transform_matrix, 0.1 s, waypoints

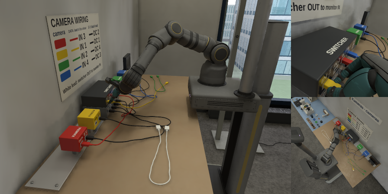R 553 224 91, 55 4 -83, 8 -100 1, 3, tips 15 28 104, 13 51 105, 6 38 52. Base. Camera 272 1054 495, 13 -90 -41, -99 -14 1
matrix: 0.830 0.084 0.551 0.553 0.073 -0.996 0.041 0.224 0.553 0.007 -0.833 0.091; gripper: 0.003; thumb: 0.015 0.028 0.104; index: 0.013 0.051 0.105; middle: 0.006 0.038 0.052
base: 0.000 0.000 0.000

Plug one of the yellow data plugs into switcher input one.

matrix: 0.831 0.076 0.551 0.553 0.065 -0.997 0.039 0.224 0.552 0.003 -0.834 0.092; gripper: 0.008; thumb: 0.015 0.025 0.103; index: 0.012 0.054 0.105; middle: 0.006 0.037 0.053
base: 0.001 0.000 0.000
